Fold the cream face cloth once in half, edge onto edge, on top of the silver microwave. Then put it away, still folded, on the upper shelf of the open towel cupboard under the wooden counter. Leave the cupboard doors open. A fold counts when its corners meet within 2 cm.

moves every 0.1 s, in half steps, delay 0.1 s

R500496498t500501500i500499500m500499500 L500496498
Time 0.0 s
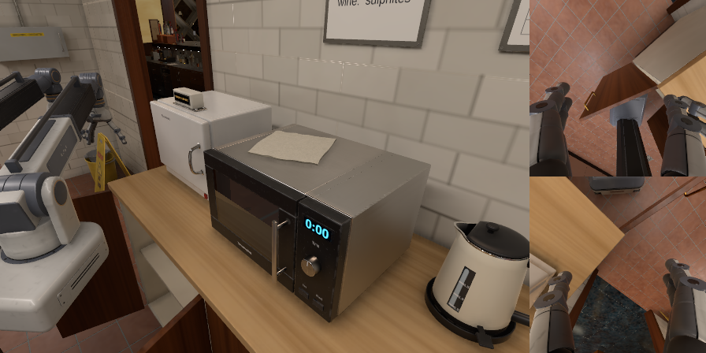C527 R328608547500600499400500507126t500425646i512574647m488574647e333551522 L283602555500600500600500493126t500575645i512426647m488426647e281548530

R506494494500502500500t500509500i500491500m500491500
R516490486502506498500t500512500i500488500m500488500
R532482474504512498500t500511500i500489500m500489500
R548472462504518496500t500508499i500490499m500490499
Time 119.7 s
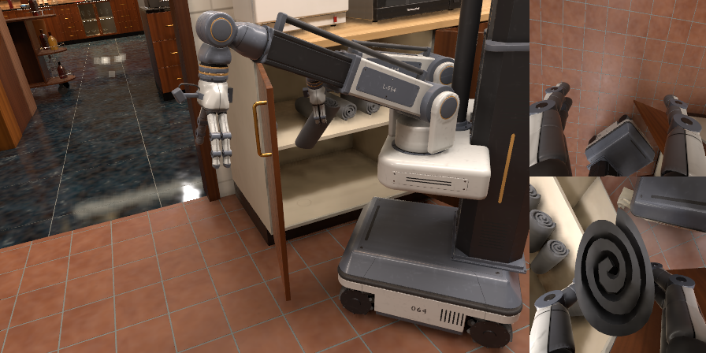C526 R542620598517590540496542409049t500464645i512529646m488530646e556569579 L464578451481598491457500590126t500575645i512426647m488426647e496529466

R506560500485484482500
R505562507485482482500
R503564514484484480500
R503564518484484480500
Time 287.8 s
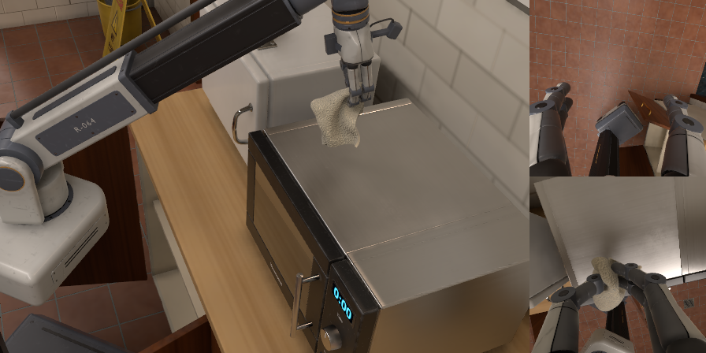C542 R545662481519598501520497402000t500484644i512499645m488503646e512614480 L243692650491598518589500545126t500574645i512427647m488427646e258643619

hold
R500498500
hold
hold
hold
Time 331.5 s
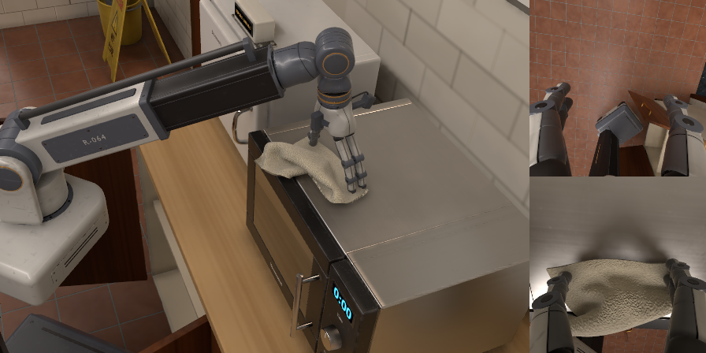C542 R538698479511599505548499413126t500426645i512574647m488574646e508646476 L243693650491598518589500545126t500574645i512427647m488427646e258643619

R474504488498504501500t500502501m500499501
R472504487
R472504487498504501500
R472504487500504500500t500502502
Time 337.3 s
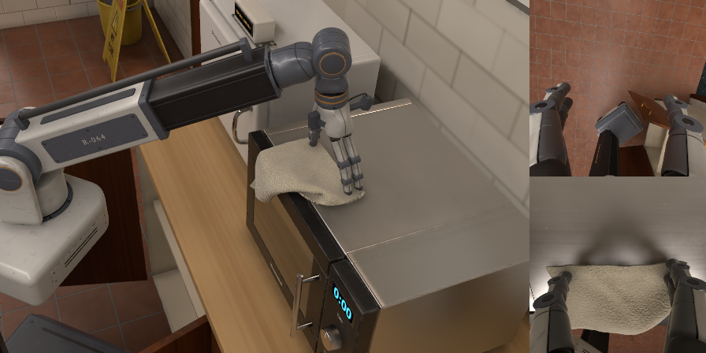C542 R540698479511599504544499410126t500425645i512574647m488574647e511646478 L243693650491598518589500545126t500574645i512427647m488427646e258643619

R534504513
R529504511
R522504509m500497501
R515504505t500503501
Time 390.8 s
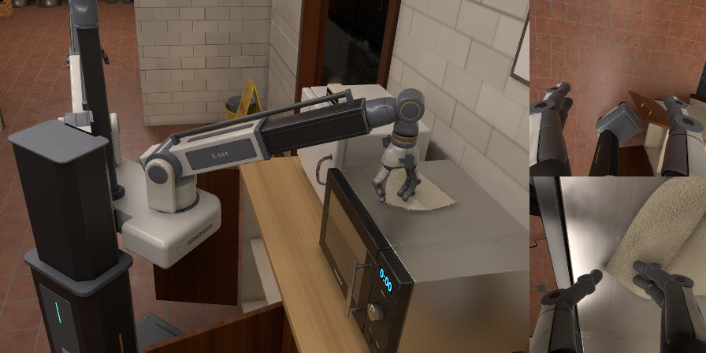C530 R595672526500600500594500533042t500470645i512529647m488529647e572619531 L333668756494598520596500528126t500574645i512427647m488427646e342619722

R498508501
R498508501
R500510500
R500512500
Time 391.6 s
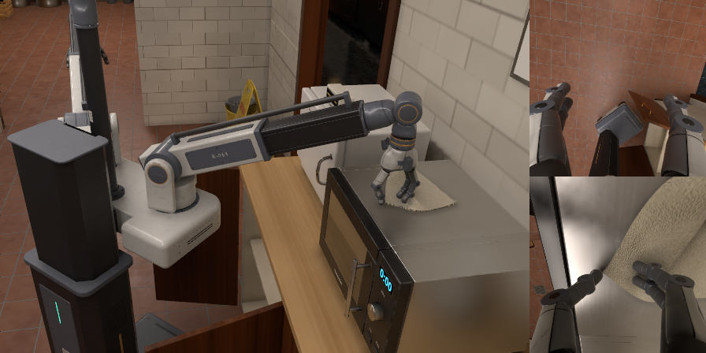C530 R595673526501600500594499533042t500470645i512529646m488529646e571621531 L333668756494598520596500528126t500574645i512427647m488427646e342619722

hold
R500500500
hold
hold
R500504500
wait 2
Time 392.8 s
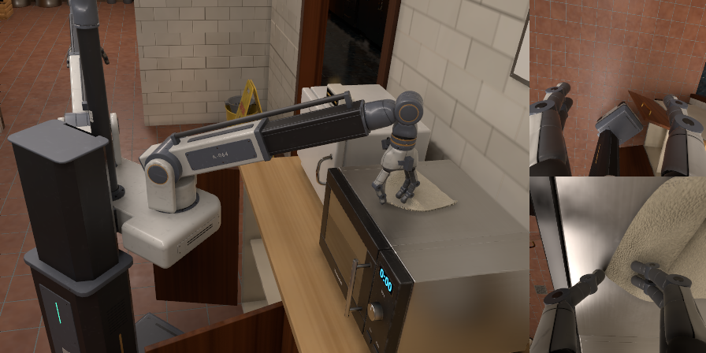C530 R595674526501600500594499533034t500474645i512525646m488525646e571621532 L333668756494598520596500528126t500574645i512427647m488427646e342619722

Rt500505500i500496500m500496500
Rt500505500i500496500m500496500
Rt500505500i500496500m500496500
R497504499t500505500
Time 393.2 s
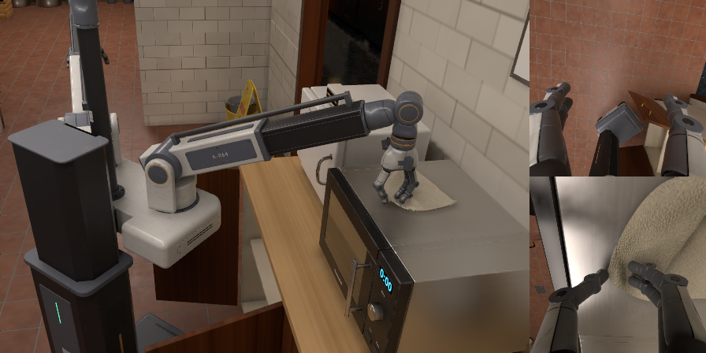C530 R595674526501600500594499533024t500480645i512521646m488521646e571621532 L333668756494598520596500528126t500574645i512427647m488427646e342619722

Rt500505500i500497501m500497501
R499504498t500505500i500497501m500497501
Rt500505500i500497501m500497501
Rt500505500i500496500m500496500
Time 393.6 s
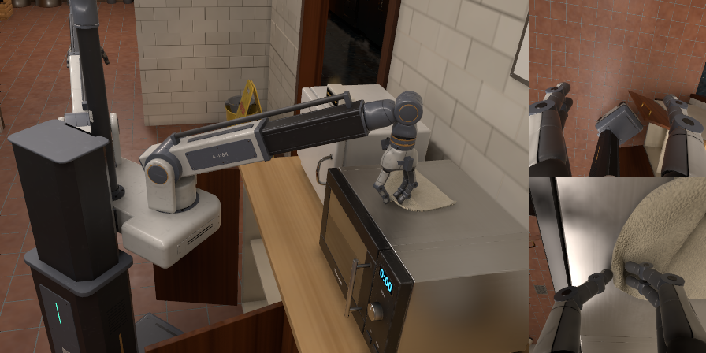C530 R595674526501600500594499533014t500486645i512517646m488518646e571621532 L333668756494598520596500528126t500574645i512427647m488427646e342619722

Rt500505500i500496500m500496500
Rt500505500i500496500m500496500
Rt500505500i500496501m500496501
Rt500505500m500497501
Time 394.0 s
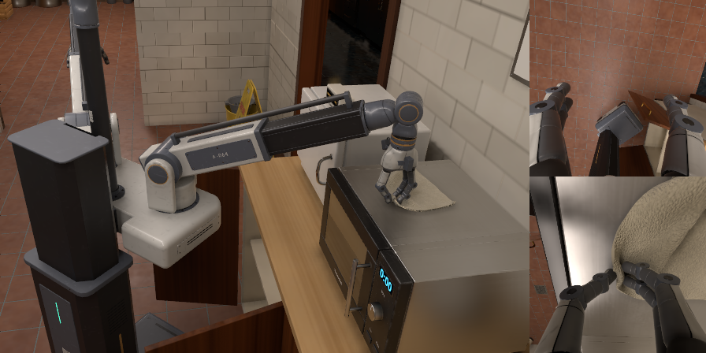C530 R595674526501600500594499533004t500491646i512513646m488513646e571621532 L333668756494598520596500528126t500574645i512427647m488427646e342619722

Rt500505500i500496501m500496501
Rt500506499i500495500m500495500
Rt500502499i500499500m500494500
R499504498t500504498i500498499m500498499
Rt500516492i500489495m500489495
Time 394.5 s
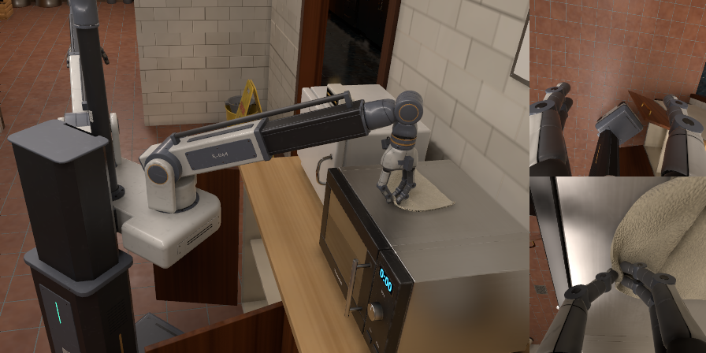C530 R595673526501600500594499533001t500493647i512511647m488510647e571621532 L333668756494598520596500528126t500574645i512427647m488427646e342619722

Rt500527483i500480490m500481490
Rt500534476i500473486m500474486
Ri500474487
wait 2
R503492498500504500500
R506480499500510500500
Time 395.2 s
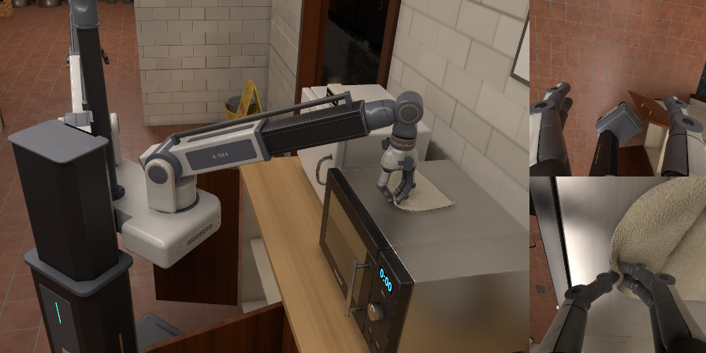C530 R595674526500600500594500533000t500495646i512509646m488509646e572620532 L333668756494598520596500528126t500574645i512427647m488427646e342619722

R512464498499518498500
R518450499500524496500
R523446501501528493500
R526450501500530491500
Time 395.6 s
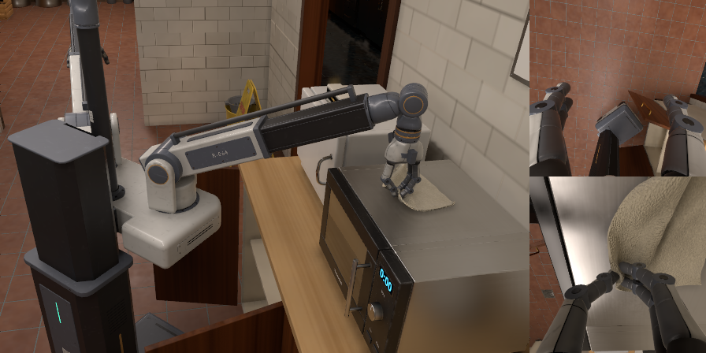C530 R598666526502600500598498520000t500495646i512509646m488509646e574613532 L333668756494598520596500528126t500574645i512427647m488427646e342619722

R530456504499532487500
R532464505500534484500
R535474505499532482500
R538484506501530481500
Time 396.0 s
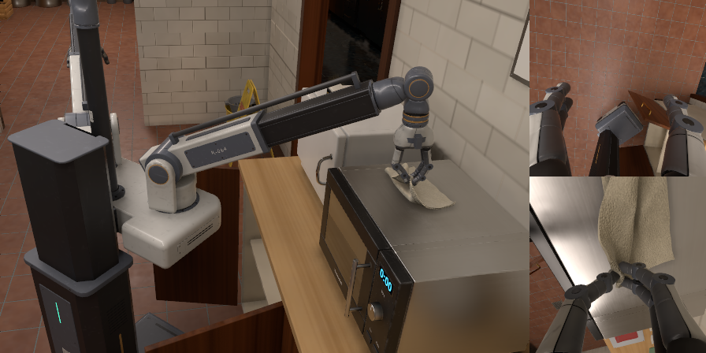C530 R605658527512599498599488496000t500495645i512509646m488509646e575607533 L333668756494598520596500528126t500574645i512427647m488427646e342619722

R541496507501528481500t500532478
R543508508502528483500
R543520508503526485500
R542528506506524485500
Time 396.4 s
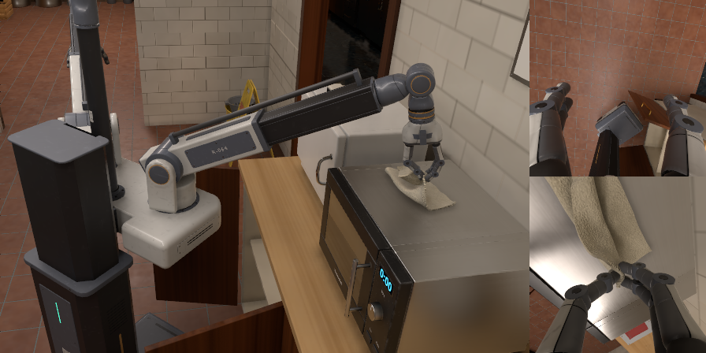C530 R614658528523597495594476476000t500496645i512509646m488509646e578609536 L333668756494598520596500528126t500574645i512427647m488427646e342619722

R535534505506522490500
R529536507505518493500
R522534506502514496500
R515534506503510498500
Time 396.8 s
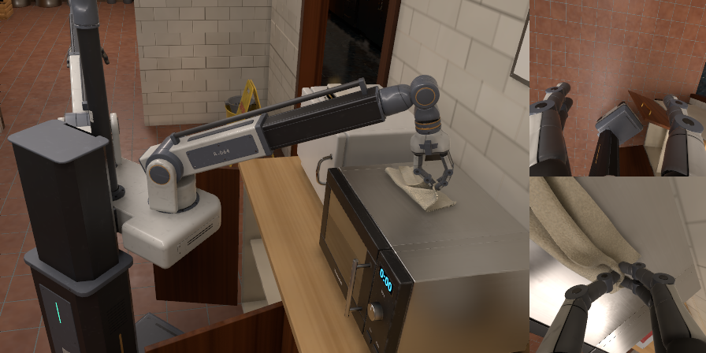C530 R622665530528596494588472462000t500496645i512509646m488510646e581616537 L333668756494598520596500528126t500574645i512427647m488427646e342619722

R511526503
R505516502502504499500
R503506501
hold
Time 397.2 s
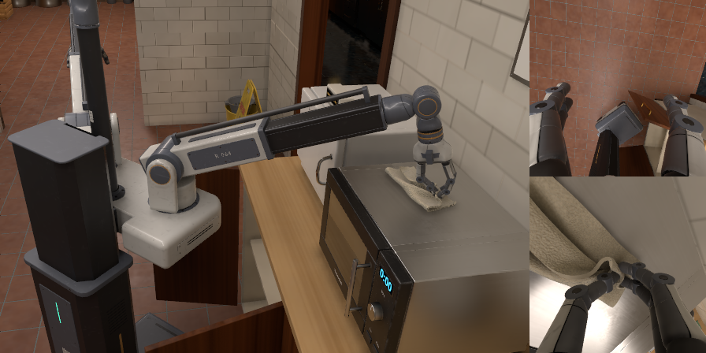C530 R624670530529596495586472458000t500496645i512509646m488510646e583620538 L333668756494598520596500528126t500574645i512427647m488427646e342619722

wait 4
Rt500530479i500477488m500476488
Rt500517488i500487493m500486493
Rt500495498i500504499m500503499
Rt500482500i500513501m500512500
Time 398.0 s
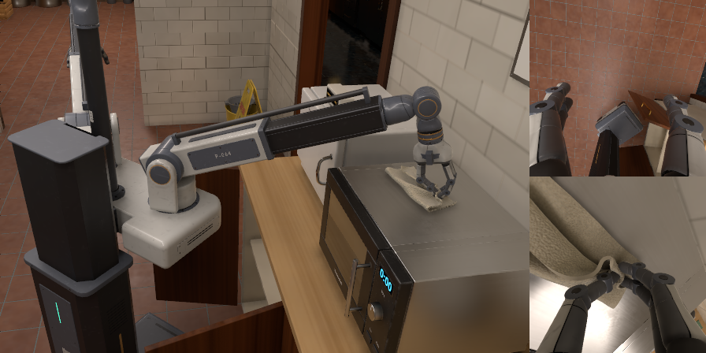C530 R624670530529596494586472458000t500494645i512509645m488510646e583620538 L333668756494598520596500528126t500574645i512427647m488427646e342619722

Rt500481501i500515502m500514501
Rt500482501i500514501m500513501
Rt500493501i500505501m500505501
Rt500498500i500501500m500501500
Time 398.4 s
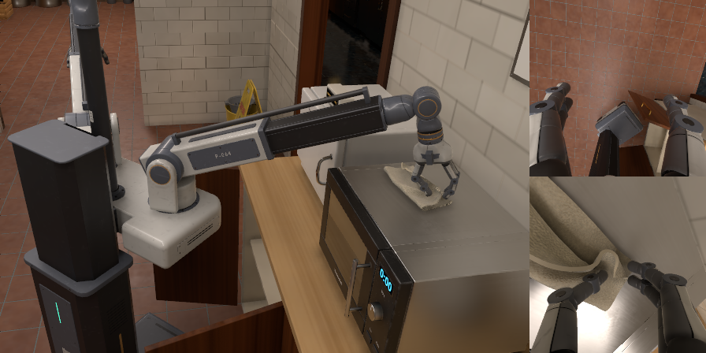C530 R624670530529596494586472457031t500475645i512524647m488523646e583620538 L333668756494598520596500528126t500574645i512427647m488427646e342619722

Rt500503500i500498500m500498500
Rt500510497i500492498m500493498
Rt500516494i500488496m500488496
Rt500513496m500490497
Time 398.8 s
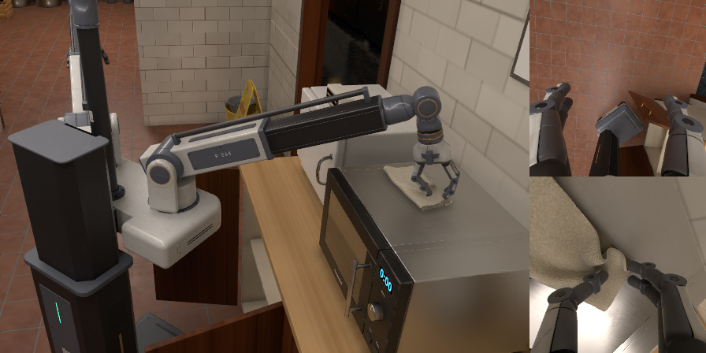C530 R624670530529596495586472457017t500484643i512517645m488518645e583620538 L333668756494598520596500528126t500574645i512427647m488427646e342619722

Rt500494502i500504501m500504501
Rt500488504i500509503m500508503
Rt500488504i500509503
hold
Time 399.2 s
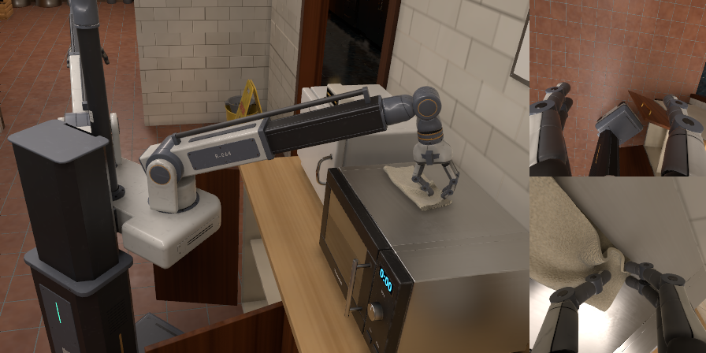C530 R624671530529596494586472457025t500479645i512521646m488520646e583620538 L333668756494598520596500528126t500574645i512427647m488427646e342619722

hold
hold
R506490494500500496500
R515484489497500490500
R526484485497500486500
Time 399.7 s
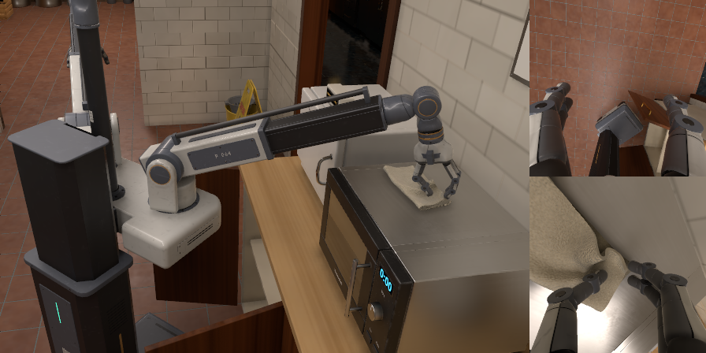C530 R625669529532595494585469458028t500477646i512522647m488521647e583619537 L333668756494598520596500528126t500574645i512427647m488427646e342619722

R534490483496500481500
R535496480495500480500
R533500481496500481500
R526504485497500486500
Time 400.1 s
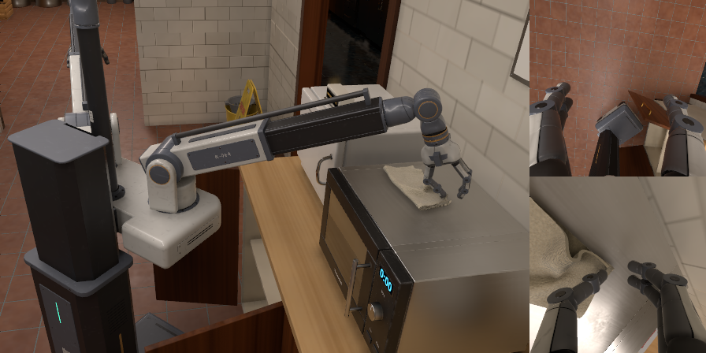C530 R633668526544590491580457459028t500477646i512522647m488521647e583621536 L333668756494598520596500528126t500574645i512427647m488427646e342619722

R519508489497500490500
R512510493498500492500
R509508495
R505504497
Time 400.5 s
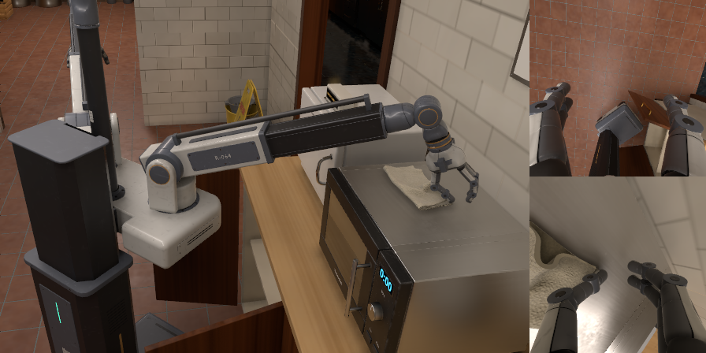C530 R636670524548587490578452459028t500477646i512522647m488521647e583624535 L333668756494598520596500528126t500574645i512427647m488427646e342619722

hold
hold
hold
R497490499t500492500i500508500m500509500
R495482498t500488500i500512500m500513500
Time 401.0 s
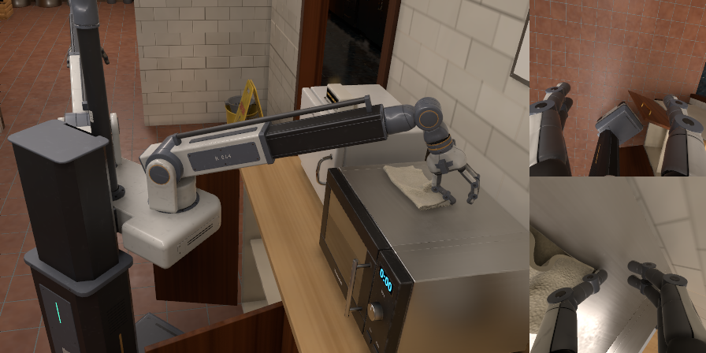C530 R637670524548587490578452459030t500476646i512523647m488523647e584624535 L333668756494598520596500528126t500574645i512427647m488427646e342619722

R490470499502502499500
R487462501503504501500
R484462504505508502500
R482468513511514503500
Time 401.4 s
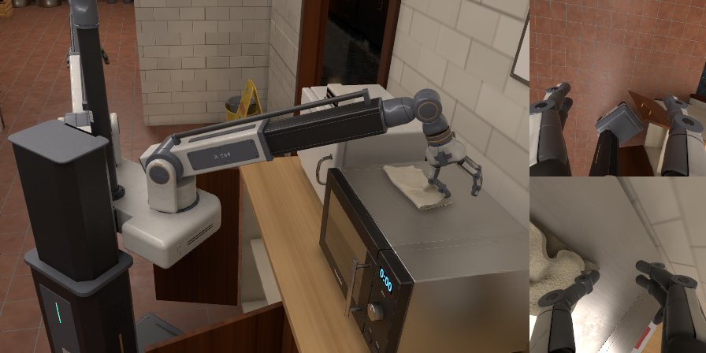C530 R634663524548587490576453456051t500465646i512533647m488534647e582618535 L333668756494598520596500528126t500574645i512427647m488427646e342619722

R481480520516520505500
R480490525520524507500
R479498528523528508500
R480500530525528507500
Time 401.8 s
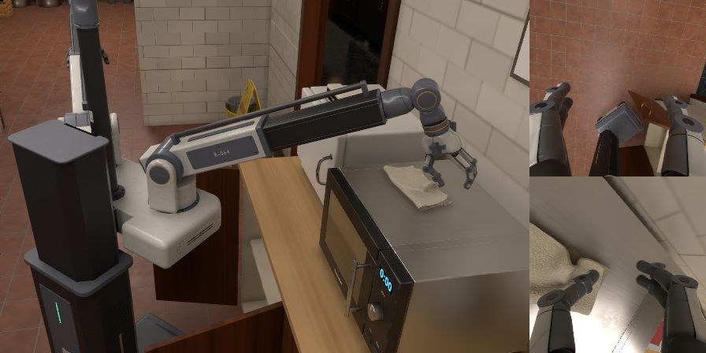C530 R630661529543590494569463438052t500465646i512534647m488534647e581615537 L333668756494598520596500528126t500574645i512427647m488427646e342619722

R482502529525528507500
R482502529526528509500
R485504529526530509500
R487504530523528508500
